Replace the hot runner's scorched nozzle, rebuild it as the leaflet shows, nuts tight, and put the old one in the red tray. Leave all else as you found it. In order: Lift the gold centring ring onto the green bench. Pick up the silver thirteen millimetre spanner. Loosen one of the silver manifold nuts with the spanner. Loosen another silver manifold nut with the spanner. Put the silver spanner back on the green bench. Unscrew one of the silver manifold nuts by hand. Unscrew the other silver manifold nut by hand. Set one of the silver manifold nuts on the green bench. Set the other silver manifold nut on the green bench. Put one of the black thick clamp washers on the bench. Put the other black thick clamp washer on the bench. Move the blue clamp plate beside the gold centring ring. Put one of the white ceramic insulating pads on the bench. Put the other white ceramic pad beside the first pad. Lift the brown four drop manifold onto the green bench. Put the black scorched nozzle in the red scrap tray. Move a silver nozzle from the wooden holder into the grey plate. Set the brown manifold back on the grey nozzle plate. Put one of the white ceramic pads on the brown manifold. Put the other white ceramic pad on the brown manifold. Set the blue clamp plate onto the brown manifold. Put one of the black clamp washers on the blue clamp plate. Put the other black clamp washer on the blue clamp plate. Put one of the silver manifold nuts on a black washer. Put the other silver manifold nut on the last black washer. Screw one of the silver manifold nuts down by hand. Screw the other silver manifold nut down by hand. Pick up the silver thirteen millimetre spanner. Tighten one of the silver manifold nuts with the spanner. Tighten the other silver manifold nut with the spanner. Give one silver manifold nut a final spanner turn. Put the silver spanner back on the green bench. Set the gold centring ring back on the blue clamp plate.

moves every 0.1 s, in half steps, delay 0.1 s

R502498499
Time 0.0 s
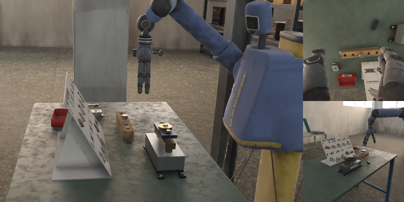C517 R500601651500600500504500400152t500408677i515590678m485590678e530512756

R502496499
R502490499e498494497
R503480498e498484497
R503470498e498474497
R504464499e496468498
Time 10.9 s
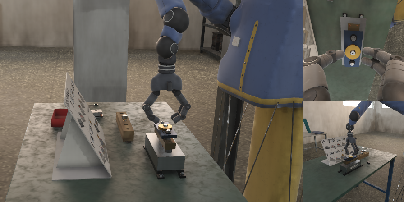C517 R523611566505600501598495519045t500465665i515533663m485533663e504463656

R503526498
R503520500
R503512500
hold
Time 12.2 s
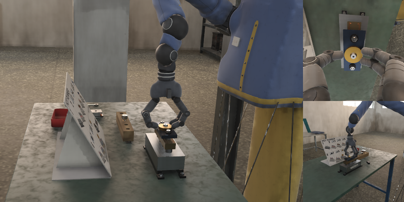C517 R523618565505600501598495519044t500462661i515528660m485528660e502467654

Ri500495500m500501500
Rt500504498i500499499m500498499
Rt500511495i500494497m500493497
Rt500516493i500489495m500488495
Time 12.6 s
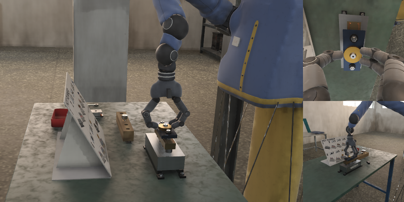C517 R523617565505600501598495519042t500462661i515526660m485528660e502467654

Rt500517493i500487494m500486495
Rt500515494i500486494
Rm500486494
hold
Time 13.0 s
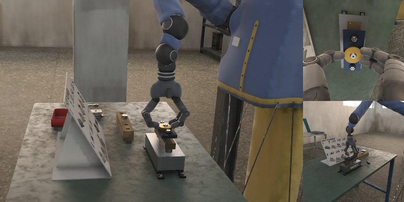C517 R523617565505600501598495519038t500466659i515526660m485527660e502467654

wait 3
R502494499
R503488500
R503480500
R503474500
R503474500
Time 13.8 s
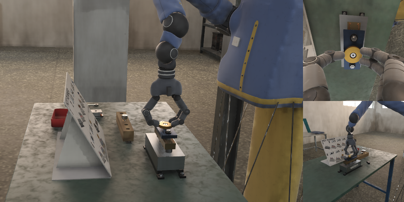C517 R523615565505600501598495519038t500466659i515526660m485527660e502466655

R503478500e507488502
R502486499
R502492499
hold
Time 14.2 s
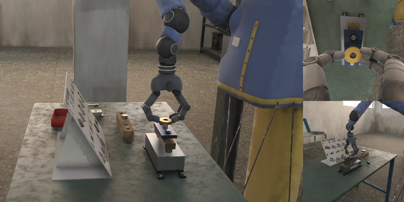C517 R523612565505600501598495519038t500466659i515526660m485527660e504463656

hold
R501488514
R498480534
R493486568
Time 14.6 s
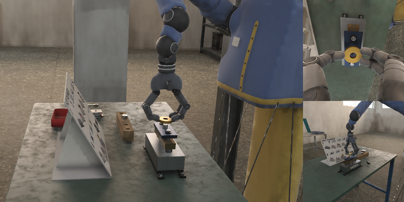C517 R523611566505600501598495519038t500466659i515526660m485527660e504462657

R491502597e466486571
R488514617500500497500t500514495i500486493m500485493e460494580
R488522617e458500584
R488528617e459506581
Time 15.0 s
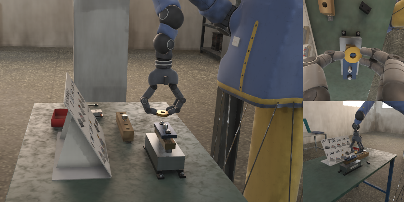C517 R520612587506600501598494519038t500466659i515525660m485527660e498459671

R488532614e461510577
R490536613e462514576
R492540612502498499500e465520577
R490544613e465522577
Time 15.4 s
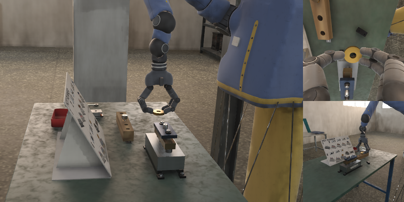C517 R518619612506600500598494520038t500466659i515525660m485526660e490460688

R489546611502500499500e467526575
R488550610e465532574
R490556606e467538573
R490562600502500499500e468546567
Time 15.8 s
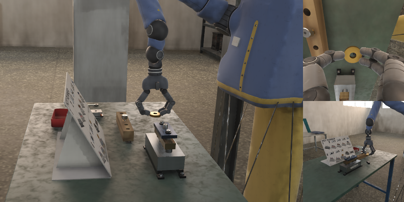C517 R515630635507600500598493520038t500466659i515525660m485526660e483465705

R492568592e465558564
R493566568e458582564
R500562543e454604565
R502546519e465590547
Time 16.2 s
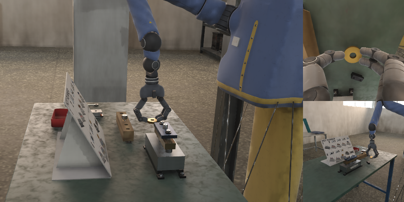C517 R514645652508600501598492520038t500466659i515525660m485526660e476478719

R502526506e481558524
R503508498
hold
hold
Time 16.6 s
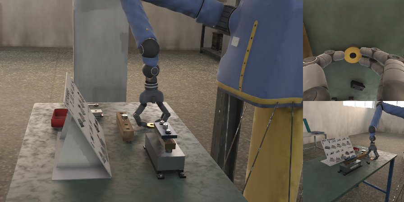C517 R514650654508600501598492520038t500466659i515525660m485526660e471490725

hold
R502500499t500511497i500489495m500488494
Rt500504499i500496498m500496498
Rt500499501i500501500m500501500
Rt500498503i500502500m500502500
Rt500498505i500504500m500504500
Rt500495508i500505500m500504500
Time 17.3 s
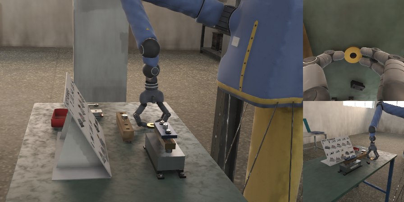C517 R514650654507600501598493520040t500465660i515527660m485528660e471490725

Rt500491511i500511506m500510506
Rt500488509i500509505
Rm500505504
Rt500491504
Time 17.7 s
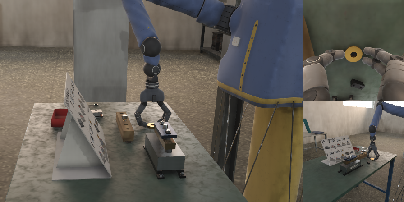C517 R514648654506600501598494520050t500465665i515537665m485537665e471489724

Rt500492502
Rt500488503
Rt500489501
hold
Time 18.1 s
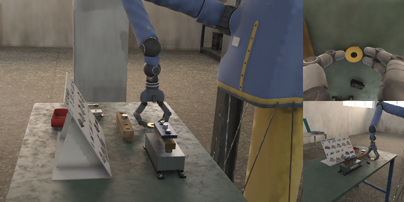C517 R514649654506600501598494520049t500466663i515538665m485538665e471490724

hold
R502488499e495514529
R502468499500500500500e494518545
R503454500t500497503e496518551
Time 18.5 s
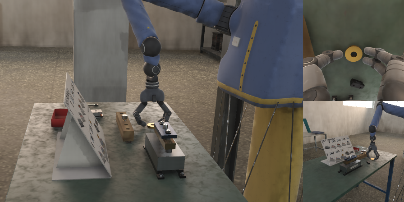C517 R514648654507600501598493520056t500459664i515538665m485538665e471491726

R504452499500500503500t500502502e499512541
R504470499t500505498e499510526
Re499508508
R503498498503500500500
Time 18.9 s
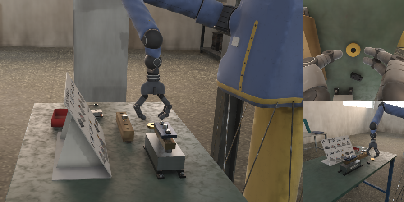C517 R514640654505600500598495520056t500459665i515538665m485538665e471493734

Rt500501500
hold
Rm500501500
R503496500t500493505i500507505m500507505
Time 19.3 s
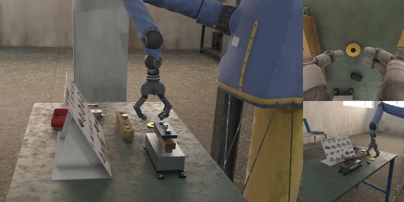C517 R514640654505600501598495520055t500461664i515538665m485538665e471493733

Rt500476513i500523513m500523512
Rt500462513i500539513m500539513
Rt500461507i500536508m500536508
Ri500528500m500528500
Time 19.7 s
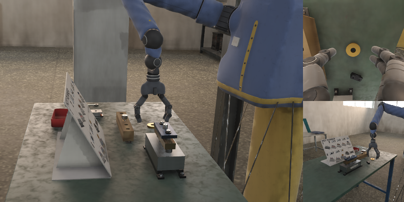C517 R514640654505600501598495520118t500429678i515570679m485570679e471492733

hold
Rt500494499i500507499m500507499
Rt500495499
Rt500497499
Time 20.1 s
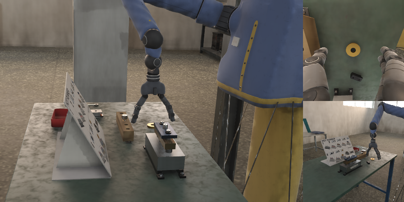C517 R514640654505600501598495520152t500410677i515591678m485591678e471492733

R503496498t500504499i500495500m500495500
R504478492500502500500t500512500i500488500m500488500
R504456482500510500500t500511500i500489500m500489500e504484509
R506436455498538501500t500510499i500490499m500490499e506484498
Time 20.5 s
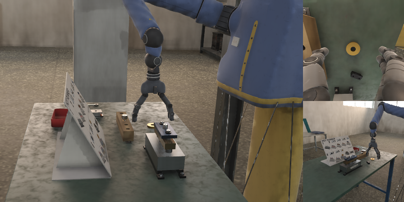C517 R514637653505600501598495519142t500417677i515582679m485582679e471491733

R510426430500566503500t500507499i500490499m500490499
R511428412501582502500t500506500i500489500m500489500
R513436405501584502500t500506500i500488500m500488500
R513446405500586500500t500507500i500488500m500488500e511478434
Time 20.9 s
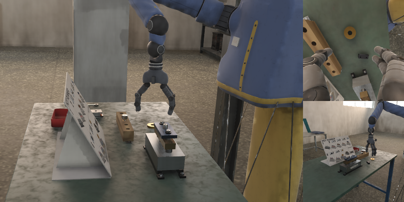C517 R515623638504600499596496471120t500426677i515569678m485569678e473486727

R514450402500588500500t500507500i500488500m500488500
R512452400501590502500t500508500i500488500m500488500
R513456395501592502500t500508500i500488500m500488500e513492415
R513460395501590502500t500509500i500488500m500488500e516494415
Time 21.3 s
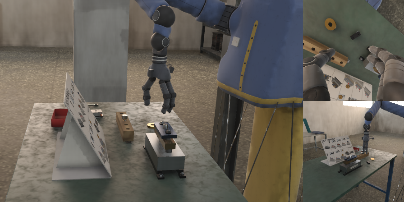C517 R517613618502600498559498419096t500436677i515554678m485554678e475481710

R515462391501594502500t500509500i500488500m500488500e520500410
R516466388501596502500t500510500i500488500m500488500e520508407
R514472386500596500500t500509500i500488500m500488500e522516406
R513482385500596500500t500512500i500488500m500488500e523524405
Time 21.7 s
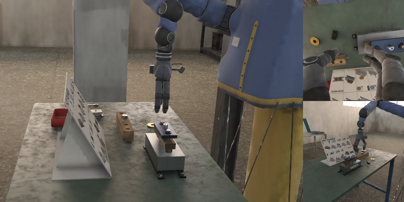C517 R519606594500600500494500400070t500447677i515539678m485539678e479480690

R513498405500574500500t500512500i500488500m500488500e520528420
R511512434500538500500t500512500i500488500m500488500
R507512470498512501500t500512500i500488500m500489500
Rt500512500i500495500m500495500
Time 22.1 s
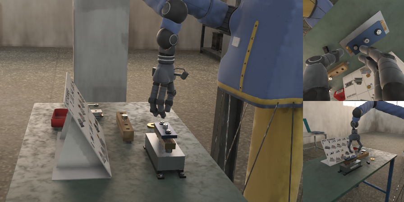C517 R520606577501600501452501412041t500461677i515525678m485525678e483485673

Rt500512500i500496500m500496500
Rt500512500i500498500
Rt500504499i500494499m500495499
Rt500502500i500499500m500499500
